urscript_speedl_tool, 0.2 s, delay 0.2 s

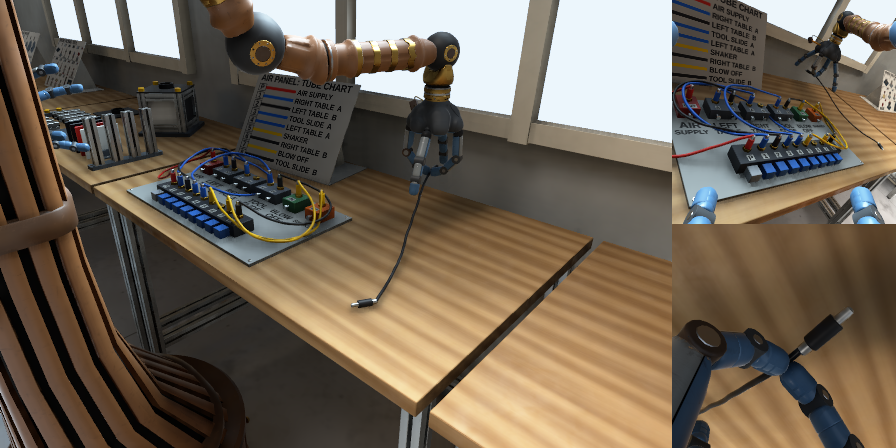R 228 401 1096, 0 100 -1, 89 0 -46, 0, tips 0 -8 165, 121 0 175, 0 10 165, -121 0 175. L -663 261 1173, 98 -1 19, 5 -95 -32, 195, tips 0 110 179, 110 0 179, 0 -109 179, -109 0 179. Camera 505, 0 44 90, 100 0 0

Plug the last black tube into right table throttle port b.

speedl(in_tool([0.024, -0.077, 0.075, 0.00, 0.00, -0.27]), a=5) # right
rq_move(255) # right
set_thumb([0.000, 0.000, 0.000]) # right
set_index([0.000, 0.000, 0.000]) # right
set_middle([0.000, 0.000, 0.000]) # right
set_ring([0.000, 0.000, 0.000]) # right
speedl(in_tool([0.000, 0.000, 0.000, 0.00, 0.00, 0.00]), a=5) # left
rq_move(0) # left
set_thumb([0.000, 0.000, 0.000]) # left
set_index([0.000, 0.000, 0.000]) # left
set_middle([0.000, 0.000, 0.000]) # left
set_ring([0.000, 0.000, 0.000]) # left
